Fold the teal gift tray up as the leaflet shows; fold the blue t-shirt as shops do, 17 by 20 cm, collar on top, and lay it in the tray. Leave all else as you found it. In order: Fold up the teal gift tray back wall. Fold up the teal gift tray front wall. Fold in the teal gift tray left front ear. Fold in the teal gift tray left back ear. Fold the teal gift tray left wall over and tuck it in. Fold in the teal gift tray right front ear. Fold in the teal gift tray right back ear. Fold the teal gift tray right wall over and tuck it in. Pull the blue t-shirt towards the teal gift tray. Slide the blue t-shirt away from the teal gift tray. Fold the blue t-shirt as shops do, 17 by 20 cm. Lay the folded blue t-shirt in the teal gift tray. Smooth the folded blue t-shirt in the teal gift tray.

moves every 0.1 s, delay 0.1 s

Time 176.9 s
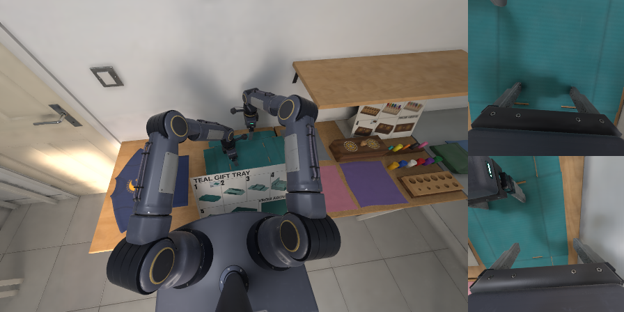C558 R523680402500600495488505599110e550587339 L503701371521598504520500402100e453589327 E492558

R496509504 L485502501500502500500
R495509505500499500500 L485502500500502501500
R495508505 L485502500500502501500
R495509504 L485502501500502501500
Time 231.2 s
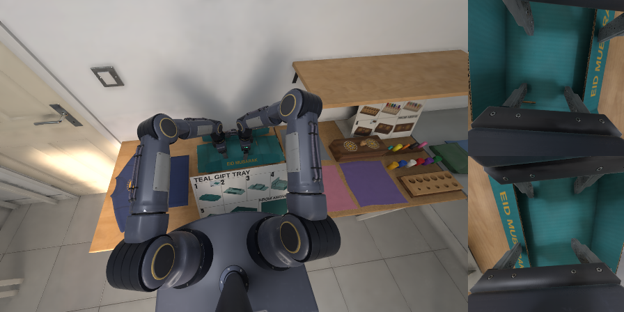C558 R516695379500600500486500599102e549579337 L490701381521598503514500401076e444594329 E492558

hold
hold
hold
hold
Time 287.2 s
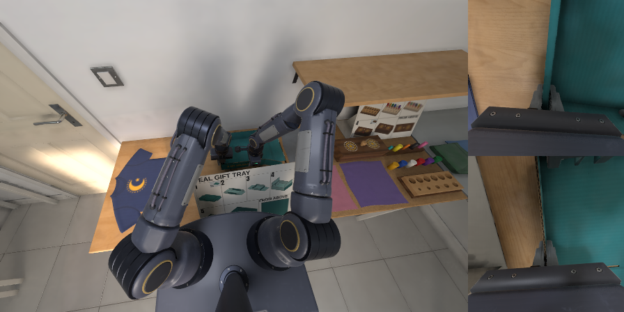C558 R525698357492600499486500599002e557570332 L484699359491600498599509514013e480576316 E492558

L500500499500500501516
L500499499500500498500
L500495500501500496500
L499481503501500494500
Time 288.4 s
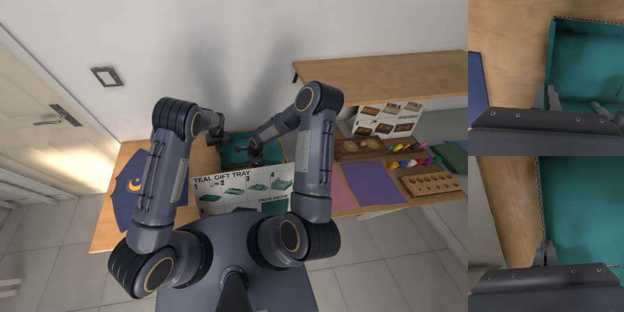C558 R525698357492600499486500599002e557570332 L482682372501600500599499515000e469569316 E492558

L500504503
L500505500
L500504501
hold
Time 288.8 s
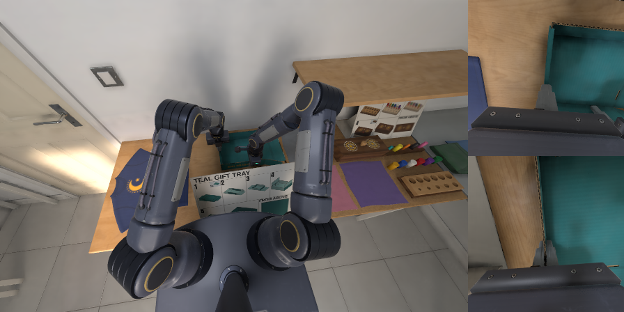C558 R525698357492600499486500599002e557570332 L482684373500600500599500514000e469572317 E492558

L500501499
L500500499
hold
hold
L500501499
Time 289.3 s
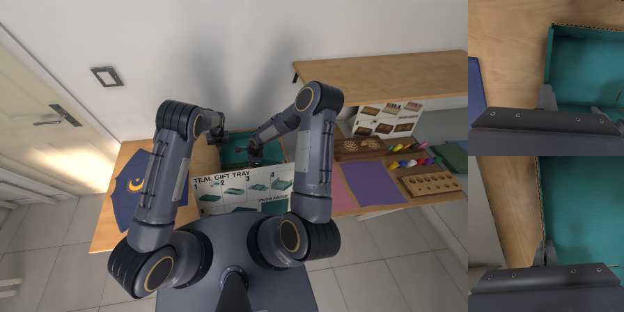C558 R525698357492600499486500599002e557570332 L482684373501600500599499514000e469572317 E492558

L500503499
L500504499
L500503499
hold
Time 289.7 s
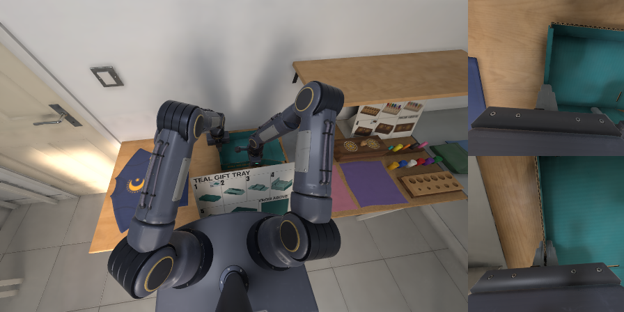C558 R525698357492600499486500599002e557570332 L483685373500600500599500514000e469573318 E492558

hold
hold
L500502500
L500503500
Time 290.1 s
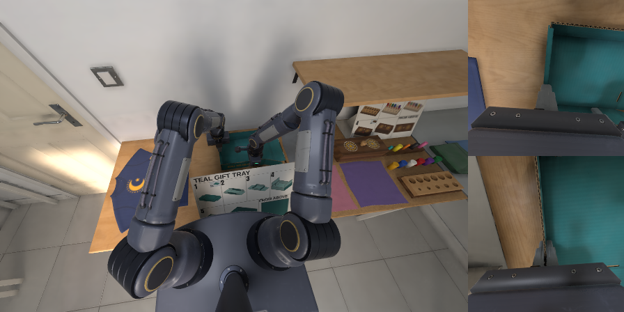C558 R525698357492600499486500599002e557570332 L483685374500600500599500514000e469573318 E492558

L500504499
L500505499
hold
hold
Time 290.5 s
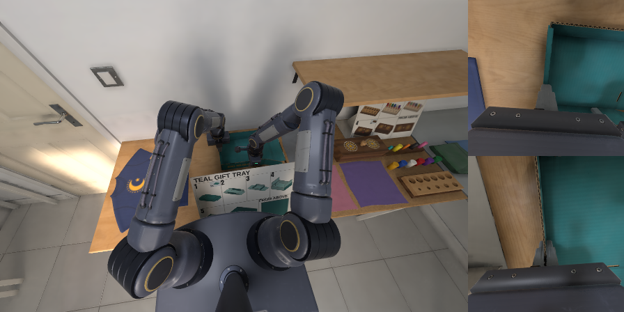C558 R525698357492600499486500599002e557571332 L483685374501600500599499514000e469573318 E492558

L496496499500500500514e501498498
L493487498500500500510
L491480498
R500502498 L491479497500501500513
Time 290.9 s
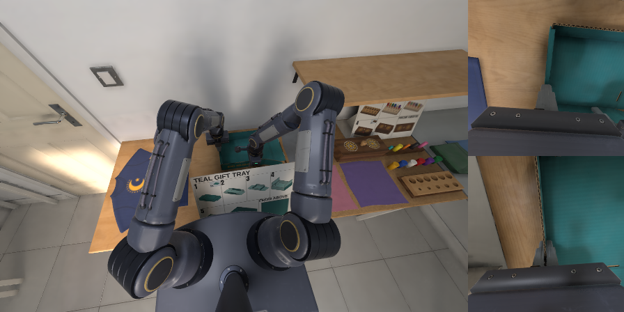C558 R525698356492600499486500599002e557570332 L481682373501600500599499514000e469569316 E492558

R496502497 L492486494501507499500
R491502497 L493494492502514499505
R487502496 L493499490502517499500
R487502495 L493500489502518498500
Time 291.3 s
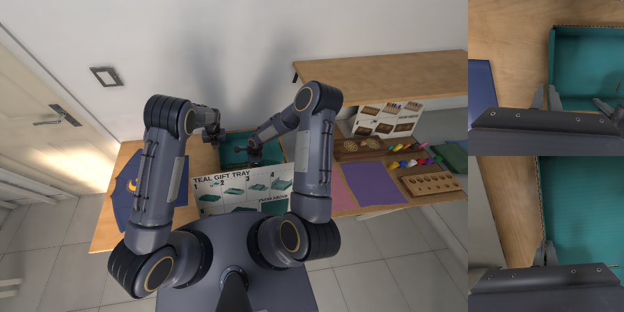C558 R523698356492600499486500599002e554570332 L478678371502600501600498501015e464565314 E492558

R487502494 L494501489502518498500
R487502494 L495501489503518498505
R488502495 L495500489503518499500
R487502495 L494500489502518499500
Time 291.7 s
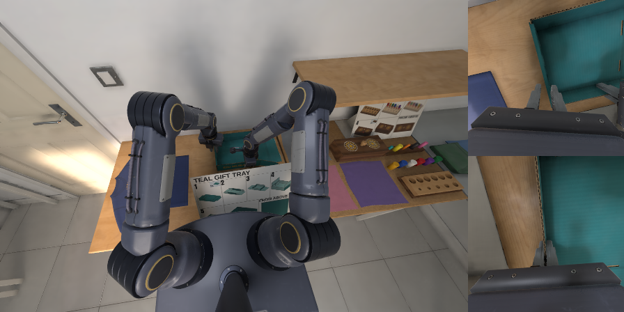C558 R518698355492600499486500599002e550570332 L476678367505600504597496475020e458561313 E492558

R487502495 L494500489502518498500
R487502495 L494500488502517498505
R486501495 L495500488502517498500
R486501495 L495501489502517499500
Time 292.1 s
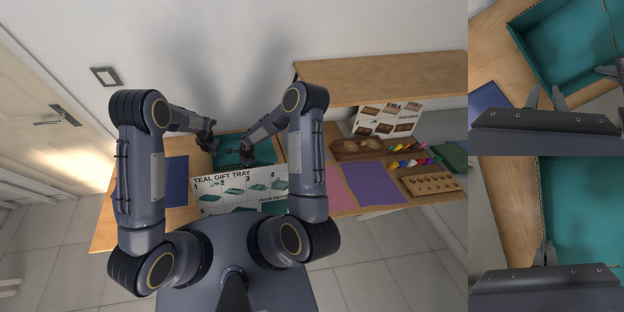C558 R513698354492600499486500599002e546570332 L473678362509599505587495451025e451559312 E492558

R486501496 L494501489502518499500
R487500497 L495500488502518498505
R487500497 L494500488502518498500
R487500497 L495500487502517498500
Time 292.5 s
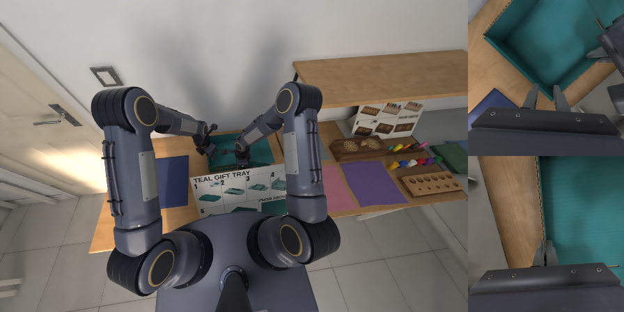C558 R507698353492600499486500599002e542570332 L471679357513599505569495428030e443558311 E492558

R487500497 L496500488503517499500
R487500496 L495500489503518499505
R488500496 L495500489502518498500
R488500496 L494500488502518498500
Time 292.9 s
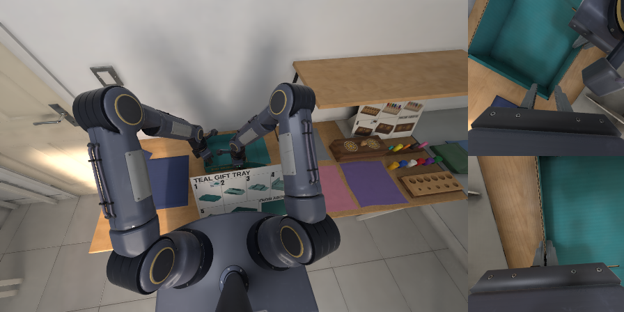C558 R502698352492600499486500599002e538571332 L469679353516599506550497414035e436558310 E492558

R488500496 L494500488502518498500
R488500496 L495501487502517499505
R487500496 L495500488502517499500
R488501496 L495500489502517498500
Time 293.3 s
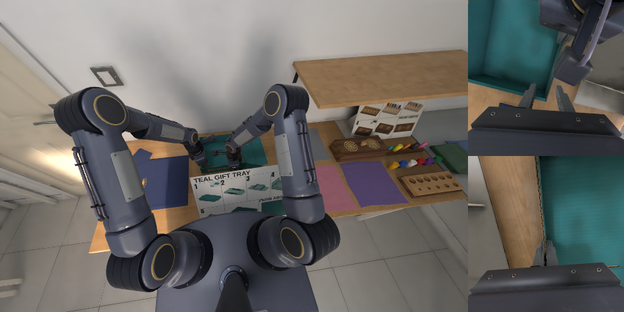C558 R497698351492600499486500599002e534571332 L467679348519598504527499404040e429558308 E492558

R492501497 L496500493501510499500
hold
L501499499500501500500
hold
